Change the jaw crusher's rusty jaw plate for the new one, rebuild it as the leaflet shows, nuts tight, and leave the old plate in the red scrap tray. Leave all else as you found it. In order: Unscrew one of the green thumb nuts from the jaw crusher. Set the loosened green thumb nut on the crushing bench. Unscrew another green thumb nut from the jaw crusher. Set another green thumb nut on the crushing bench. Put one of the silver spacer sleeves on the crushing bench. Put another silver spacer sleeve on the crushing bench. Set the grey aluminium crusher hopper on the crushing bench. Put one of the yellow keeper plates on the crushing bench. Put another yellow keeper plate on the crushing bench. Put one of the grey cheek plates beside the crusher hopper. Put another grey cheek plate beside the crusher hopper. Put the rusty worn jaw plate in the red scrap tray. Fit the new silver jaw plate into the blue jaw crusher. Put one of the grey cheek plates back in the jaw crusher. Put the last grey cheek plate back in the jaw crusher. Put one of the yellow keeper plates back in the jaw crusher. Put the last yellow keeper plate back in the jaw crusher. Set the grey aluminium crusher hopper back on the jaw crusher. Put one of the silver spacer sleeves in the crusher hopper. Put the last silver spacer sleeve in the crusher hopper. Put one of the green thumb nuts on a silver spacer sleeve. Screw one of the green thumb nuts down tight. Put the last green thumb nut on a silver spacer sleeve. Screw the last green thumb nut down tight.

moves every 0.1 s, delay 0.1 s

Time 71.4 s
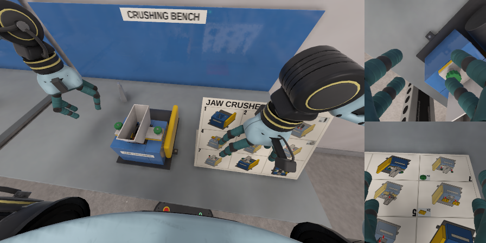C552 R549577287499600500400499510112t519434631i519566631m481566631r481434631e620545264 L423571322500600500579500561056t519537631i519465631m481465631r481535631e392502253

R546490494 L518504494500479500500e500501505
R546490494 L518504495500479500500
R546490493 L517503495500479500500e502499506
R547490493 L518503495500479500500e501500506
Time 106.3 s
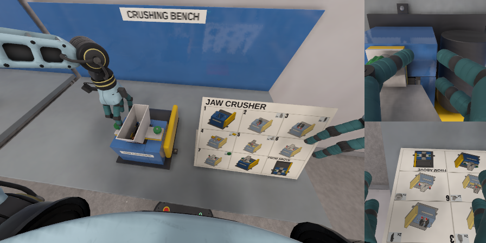C552 R597566282500600500400500510112t519434631i519566631m481566631r481434631e626545220 L444588331500600500514500599024t519520631i519480631m481439631r481520631e397507276

L497500511m500504501
L495500511
L493500509m500504501
L491500508m500504501
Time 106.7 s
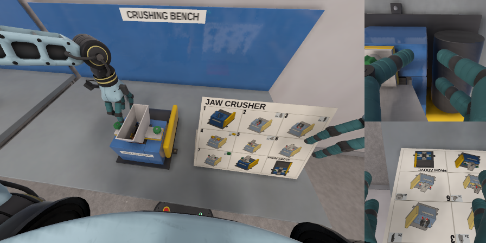C552 R597566282500600500400500510112t519434631i519566631m481566631r481434631e626545220 L443588335500600500513500599024t519520631i519480631m481439630r481520631e397509278

L488500506
L487501504
L486502502e494506499
L487501501
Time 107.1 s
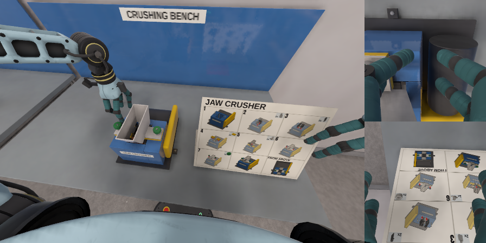C552 R597566282500600500400500510112t519434631i519566631m481566631r481434631e626545220 L440588337500600500514500599024t519520631i519480631m481445632r481520631e397510278

L488500499
L489499497
L489499495
L489498494
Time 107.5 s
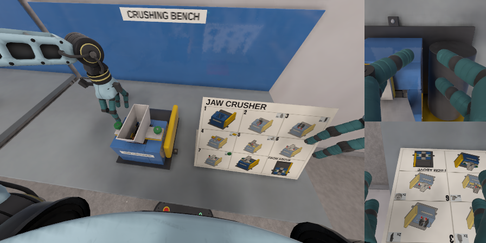C552 R597566281500600500400500510112t519434631i519566631m481566631r481434631e626545220 L437588337500600501514499599024t519520631i519480631m481445632r481520631e394511276

L490499492
L492499491
L494500491
L497500490
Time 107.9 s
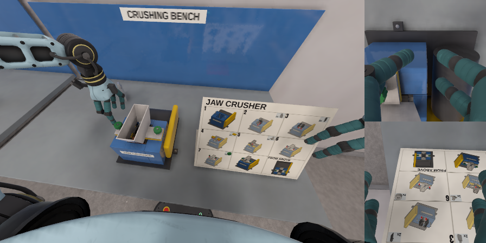C552 R597566282500600500400500510112t519434631i519566631m481566631r481434631e627545220 L434588334500600501514499599024t519520631i519480631m481443631r481520631e392512274

L498499489
L500499488
L501499487
L503500488
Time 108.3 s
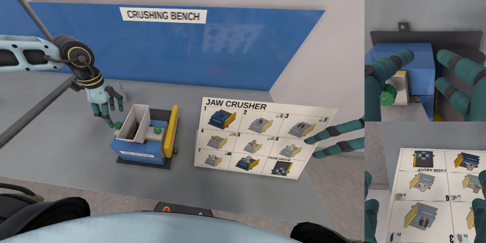C552 R597566282500600500400500510112t519434631i519566631m481566631r481434631e627545220 L434588331500600501514499599024t519520631i519480631m481443631r481520631e390512271

L505500489
L506500491
L508500493
L509499495
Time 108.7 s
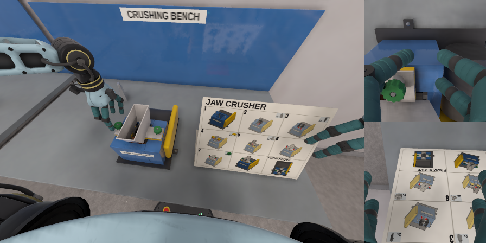C552 R597566282500600500400500510112t519434631i519566631m481566631r481434631e627545220 L436588328500600501515499599024t519520631i519480631m481442631r481520631e390512270

L510499496
L510500496
L510500498
L510500500
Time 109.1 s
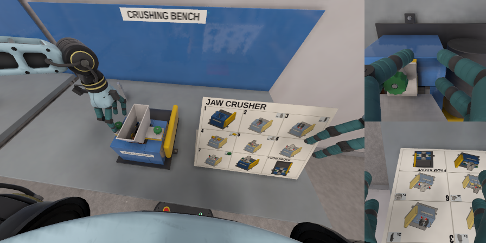C552 R597566282500600500400500510112t519434631i519566631m481566631r481434631e627545220 L439588327500600501515500599024t519520631i519480631m481441631r481520631e392511271

L510500502m500502501
L509500502
L506500502
hold
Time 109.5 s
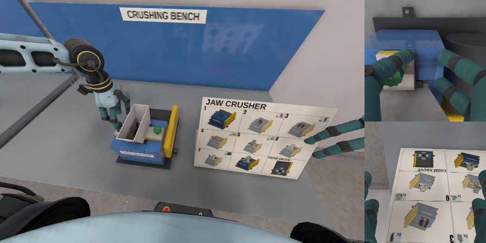C552 R597566282500600500400500510112t519434631i519566631m481566631r481434631e627545220 L442588328500600500515500599024t519520631i519480631m481441631r481520631e394509273

hold
Lm500501500
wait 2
L500500501
L500500503
L501500506m500502500
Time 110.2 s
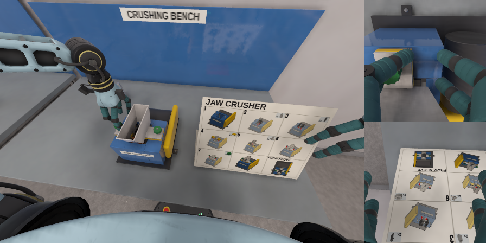C552 R597566282500600500400500510112t519434631i519566631m481566631r481434631e627545220 L443588328500600500514500599024t519520631i519480631m481441631r481520631e394509274

L502500509
L501500510m500504501
L500500510
L498500510
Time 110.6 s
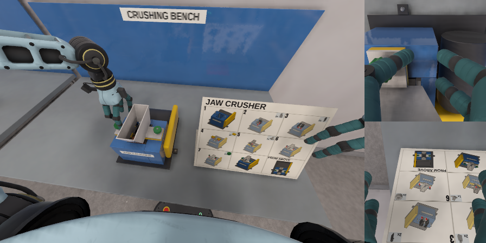C552 R597566282500600500400500510112t519434631i519566631m481566631r481434631e626545221 L443588331500600500514500599024t519520631i519480631m481438630r481520631e396509276

L497500511
L494500511m500505502
L492500510m500505501
L492500507
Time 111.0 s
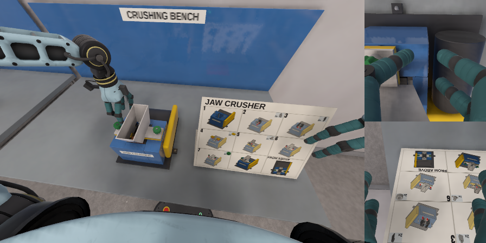C552 R597566282500600500400500510112t519434631i519566631m481566631r481434631e626545221 L443588334500600500513500599024t519520631i519480631m481439631r481520631e397509278

hold
hold
hold
hold
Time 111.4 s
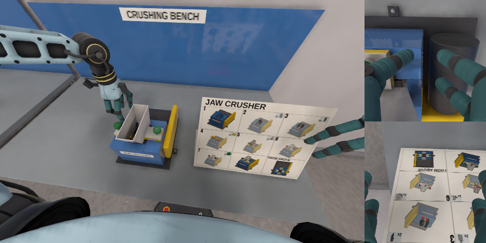C552 R597566282500600500400500510112t519434631i519566631m481566631r481434631e626545220 L442588336500600500513500599024t519520631i519480631m481445631r481520631e397509278

hold
L497501499
L495501500
L492502502
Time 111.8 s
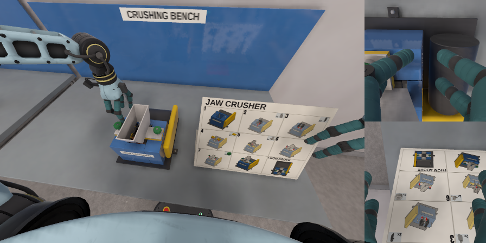C552 R597566282500600500400500510112t519434631i519566631m481566631r481434631e626545220 L442588336500600500514500599024t519520631i519480631m481445632r481520631e397509278

R498499499 L490502503
L489501502
L489500501
L490498500
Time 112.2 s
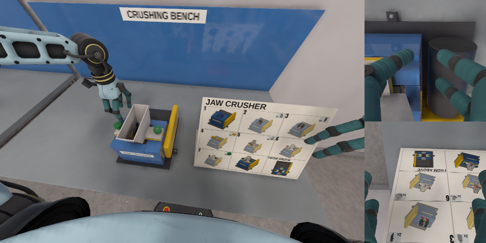C552 R597566282500600500400500510112t519434631i519566631m481566631r481434631e627545220 L440588337500600500514500599024t519520631i519480631m481444631r481520631e397510278

L490498498
L490498496
L490499495
L493500495
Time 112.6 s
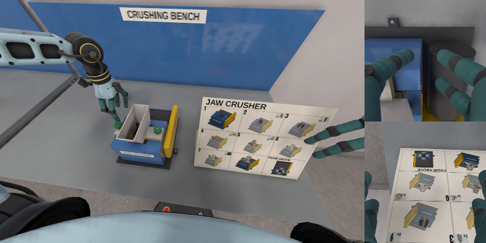C552 R597566282500600500400500510112t519434631i519566631m481566631r481434631e626545220 L436588337500600501514499599024t519520631i519480631m481444631r481520631e394511276

hold
hold
hold
L499499498
L497499496
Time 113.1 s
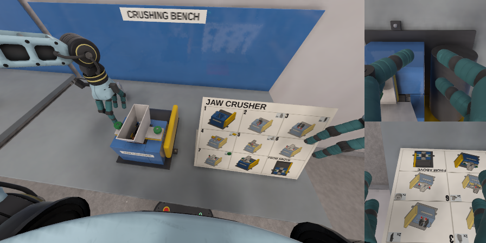C552 R597566282500600500400500510112t519434631i519566631m481566631r481434631e627545220 L435588336500600501515500599024t519520631i519480631m481442631r481520631e394511275

L496499494e494505496
L496500492
L497500490
L498501488
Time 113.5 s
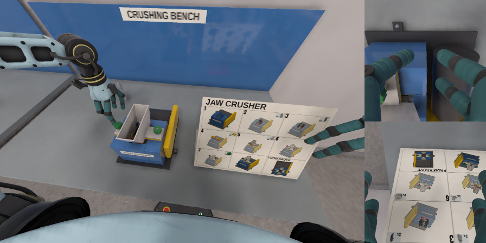C552 R597566282500600500400500510112t519434631i519566631m481566631r481434631e627545220 L434588335500600501515499599024t519520631i519480631m481442631r481520631e392512273

L500500488
L502500488
L504500488
L504500489
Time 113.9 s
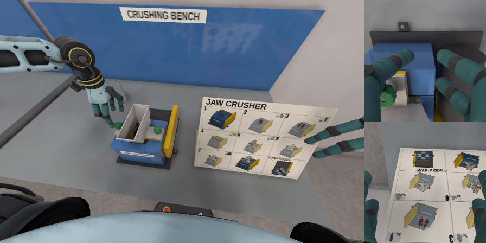C552 R597566282500600500400500510112t519434631i519566631m481566631r481434631e627545220 L434588331500600501515499599024t519520631i519480631m481443631r481520631e390513271

L504500492
hold
hold
hold
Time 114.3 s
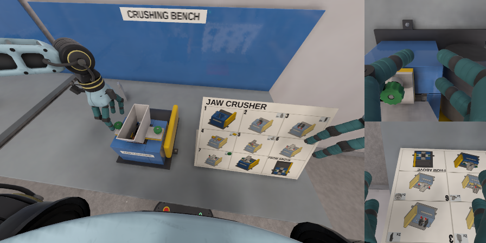C552 R597566282500600500400500510112t519434631i519566631m481566631r481434631e627545220 L435588329500600501515499599024t519520631i519480631m481442631r481520631e390513270

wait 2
L500500499
L502500497
L504500496
L506499495
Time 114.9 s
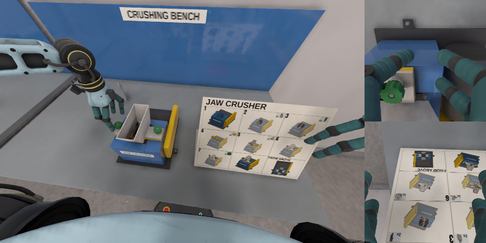C552 R597566282500600500400500510112t519434631i519566631m481566631r481434631e627545220 L436588328500600500515500599024t519520631i519480631m481441631r481520631e390513270

L508499496
L509499497
L510499499
L510500501m500501500
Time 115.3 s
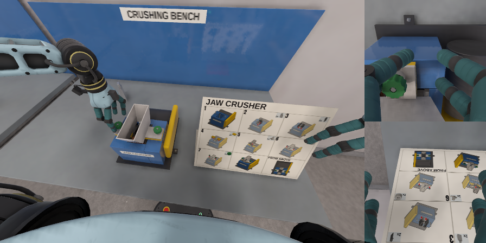C552 R597566282500600500400500510112t519434631i519566631m481566631r481434631e627545221 L438588327500600501515499599024t519520631i519480631m481440631r481520631e391511271

L510500503
L509499504m500501501
L506499503
L503499502m500502501
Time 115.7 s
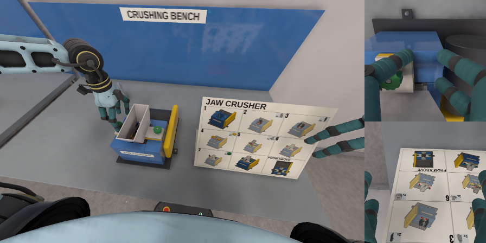C552 R597566282500600500400500510112t519434631i519566631m481566631r481434631e627545221 L442588328500600500515500599024t519520631i519480631m481438630r481520631e394510274

Lm500502501
Lm500502500
hold
Lm500501500
L500500500
L502500502
L504500504
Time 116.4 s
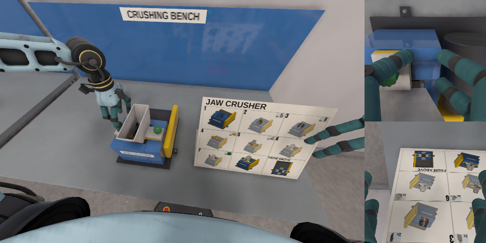C552 R597566282500600500400500510112t519434631i519566631m481566631r481434631e627545220 L442588329500600501515499599024t519520631i519480631m481436629r481520631e394510274

L504500506m500501501
L502500506m500502501
L501500506m500502501
L500500506m500502501
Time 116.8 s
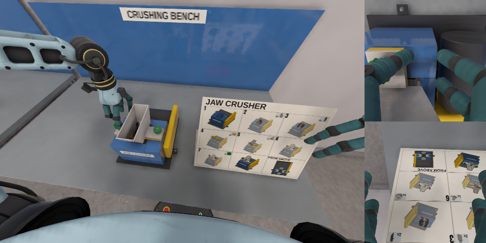C552 R597566282500600500400500510112t519434631i519566631m481566631r481434631e626545220 L443588331500600500514500599024t519520631i519480631m481434629r481520631e396509276

L499499506m500502501
L497500506m500502501
L495500506m500502501
L493500506
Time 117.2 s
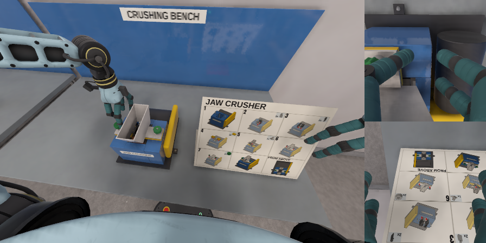C552 R597566282500600500400500510112t519434631i519566631m481566631r481434631e626545221 L444588333500600500514500599024t519520631i519480631m481430628r481520631e396509277

L491500506m500504502
L489500506
L486499505
L484499504m500508503
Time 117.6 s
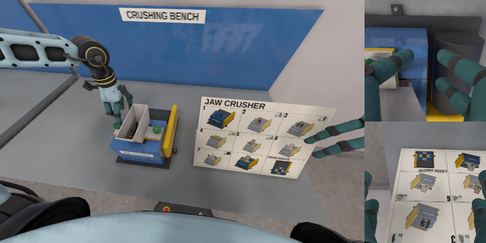C552 R597566282500600500400500510112t519434631i519566631m481566631r481434631e625545221 L442588334500600501512499599024t519520631i519480631m481425626r481520631e395510278

L481499504
L480500504m500507503
L482501504m500511506
L488502501
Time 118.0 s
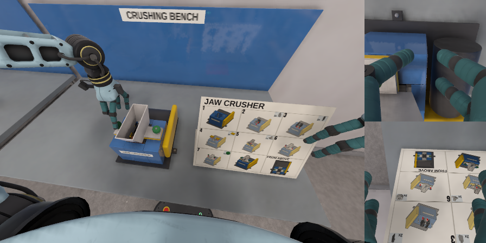C552 R596566282500600500400500510112t519434631i519566631m481566631r481434631e626545222 L438588335500600501512499599024t519520631i519480631m481418621r481520631e394511277

L492502498
L493501496
L493501495
L493501494m500508504
